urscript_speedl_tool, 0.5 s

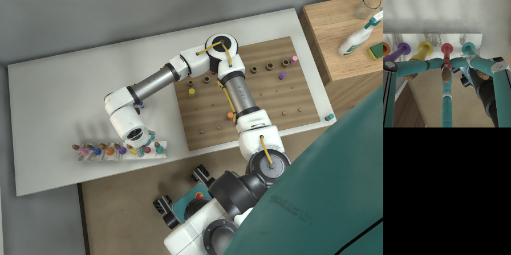R -187 1079 213, -1 100 -3, 88 -1 -47, 9, tips 0 -12 198, 10 5 198, -8 4 198. Base. Camera 1212, 0 97 26, 100 0 0

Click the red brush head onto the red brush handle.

speedl(in_tool([0.002, 0.000, 0.012, 0.00, 0.00, 0.00]), a=5)
rq_move(190)
set_thumb([0.000, 0.000, 0.000])
set_index([0.000, 0.000, 0.000])
set_middle([0.000, 0.000, 0.000])
set_base([0.000, 0.000, 0.000])
